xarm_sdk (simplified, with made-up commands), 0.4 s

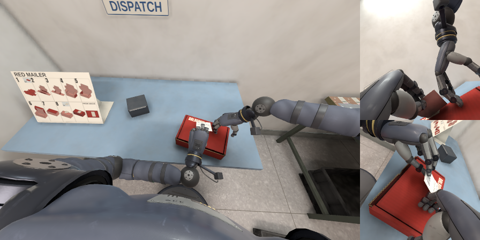R 460 -129 900, -6 -13 -99, 11 99 -14, 65, tips 15 7 124, 21 87 125, 4 87 125, -12 88 122, -28 90 109. L 426 -24 946, 85 -5 -53, -53 2 -85, 0, tips 14 -39 124, 20 -50 124, 4 -47 124, -10 -43 56, -22 -42 50. Base. Camera 118 17 1437, 56 14 -82, 24 -97 0
right.set_servo_cartesian([460.4, -129.2, 899.7, -172.2, -2.6, 173.4])
right.set_gripper_position(577)
right.move_thumb(14.7, 6.6, 123.9)
right.move_index(21.0, 86.8, 125.1)
right.move_middle(3.8, 86.8, 125.1)
right.move_ring(-12.4, 87.6, 121.9)
right.move_little(-27.7, 89.6, 109.1)
left.set_servo_cartesian([426.3, -24.2, 945.5, -122.0, -0.5, -93.3])
left.set_gripper_position(0)
left.move_thumb(13.9, -39.1, 123.8)
left.move_index(19.8, -49.9, 124.5)
left.move_middle(4.2, -47.5, 124.2)
left.move_ring(-9.7, -43.4, 55.6)
left.move_little(-22.3, -41.8, 50.5)
base.move(0.0, 0.0, 0.0)

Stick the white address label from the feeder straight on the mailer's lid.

right.set_servo_cartesian([460.3, -130.5, 892.4, -171.1, -3.3, 173.4])
right.set_gripper_position(624)
right.move_thumb(14.8, 6.5, 123.9)
right.move_index(21.1, 86.9, 125.1)
right.move_middle(3.8, 97.9, 127.1)
right.move_ring(-12.5, 87.4, 121.9)
right.move_little(-27.7, 89.7, 109.1)
left.set_servo_cartesian([426.9, -23.0, 950.0, -122.0, -0.5, -93.3])
left.move_thumb(15.9, -61.9, 113.9)
left.move_index(20.0, -38.1, 119.4)
left.move_middle(5.1, -37.5, 118.2)
left.move_ring(-9.8, -43.5, 55.5)
left.move_little(-22.1, -41.8, 50.4)
